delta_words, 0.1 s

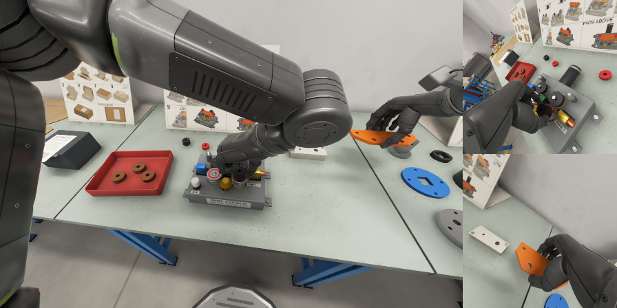R 380 275 326, -9 100 1, 9 0 100, 47, tips 16 16 124, 21 78 126, 4 77 125, -12 77 122, -27 74 109. L 12 298 236, 0 100 0, 87 0 -50, 13, tips 16 -27 124, 15 -67 126, 6 -44 74, -10 -40 66, -22 -39 60. Base. Head 8 35. Camera 394, -2 72 70, 100 3 0

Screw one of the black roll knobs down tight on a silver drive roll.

R up 1 close 15t500521496i500489499m500493499r500497500l500500500 L near 1 tipaway 0 close 13t500494498i500510498m500500499r500500499l501500499 B500500500
